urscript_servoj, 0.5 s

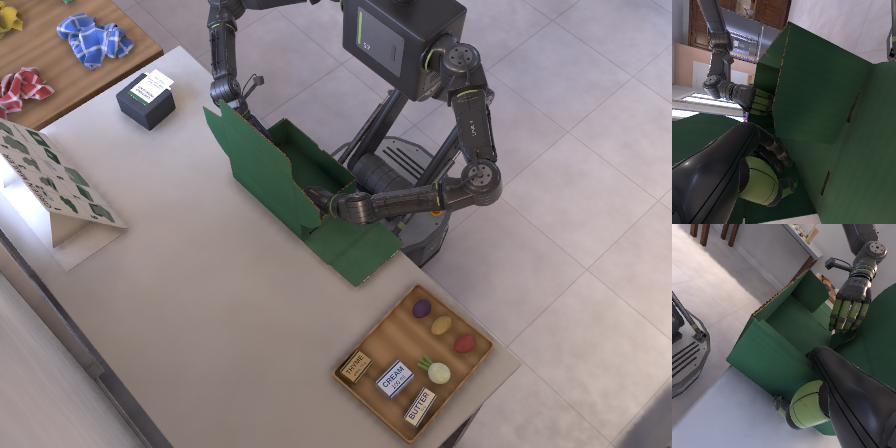R joints 67 46 -82 99 101 -56 -51, 435 -109 796, 3 2 -100, -5 100 1, 3, tips 15 39 122, 17 57 123, 3 57 124, -12 57 121, -27 56 109. L joints 79 54 -98 97 130 -34 -108, 502 136 830, 51 -28 -81, 35 93 -10, 13, tips 15 -33 125, 21 -60 126, 3 -60 126, -13 -61 122, -27 -64 110. Torso joints 353. Base. Camera 1149 892 2506, -36 -35 -87, -72 70 1
servoj([1.1777, 0.8093, -1.4292, 1.7248, 1.7568, -0.9736, -0.8875]) # right
rq_move(248) # right
set_thumb([0.015, 0.039, 0.122]) # right
set_index([0.017, 0.057, 0.123]) # right
set_middle([0.003, 0.057, 0.124]) # right
set_ring([-0.012, 0.057, 0.121]) # right
set_little([-0.027, 0.056, 0.109]) # right
servoj([1.3799, 0.9473, -1.7147, 1.6912, 2.2681, -0.5971, -1.8854]) # left
rq_move(221) # left
set_thumb([0.015, -0.033, 0.125]) # left
set_index([0.021, -0.060, 0.126]) # left
set_middle([0.003, -0.060, 0.126]) # left
set_ring([-0.013, -0.061, 0.122]) # left
set_little([-0.027, -0.064, 0.110]) # left
set_torso([0.353])
set_base([0.000, 0.000, 0.0000])

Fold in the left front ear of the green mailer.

servoj([1.1514, 0.8115, -1.4418, 1.7118, 1.7438, -0.9562, -0.9081]) # right
rq_move(255) # right
set_thumb([0.021, 0.077, 0.099]) # right
set_index([0.020, 0.036, 0.114]) # right
set_middle([0.004, 0.047, 0.119]) # right
set_ring([-0.012, 0.052, 0.119]) # right
set_little([-0.027, 0.056, 0.108]) # right
servoj([1.4872, 0.9765, -1.7770, 1.6868, 2.3041, -0.7621, -1.7899]) # left
set_index([0.021, -0.061, 0.126]) # left
set_little([-0.032, -0.062, 0.109]) # left
set_torso([0.350])
set_base([0.000, 0.000, 0.0002])
